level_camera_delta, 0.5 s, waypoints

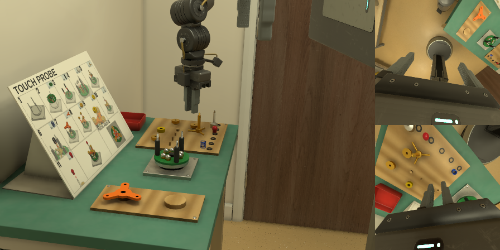R 26 485 1478, 0 100 0, 68 0 -74, 19. L 114 140 875, 0 100 0, -18 0 98, 110. Camera 592, 1 34 94, 100 -3 0

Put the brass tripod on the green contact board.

R527510582500499500500 L500500501
